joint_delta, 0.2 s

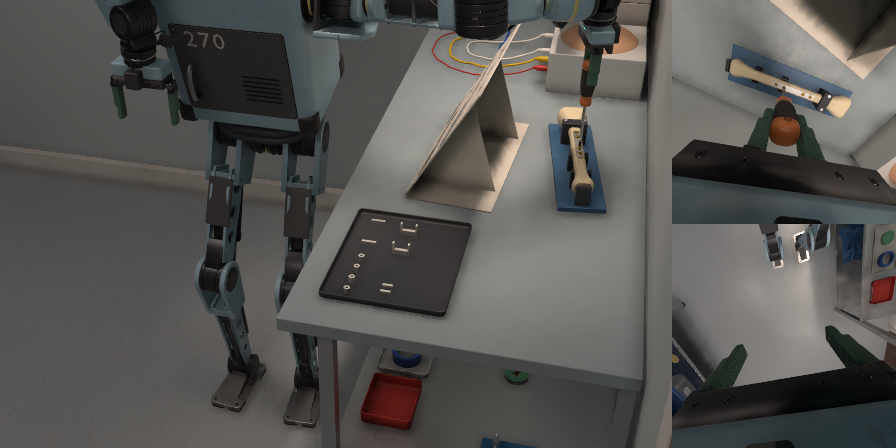R joints 168 -1 -147 139 -39 22 -113, 278 -111 203, 0 0 -100, 0 100 0, 110. L joints 122 57 79 86 81 88 142, -56 750 239, -1 0 -100, -96 -28 1, 31. Torso joints 483. Base. Camera 1792 782 1060, -79 -26 -55, -29 96 -2

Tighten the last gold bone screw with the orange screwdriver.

R500499501500501501501500 L499501505499500497501491 B500500500
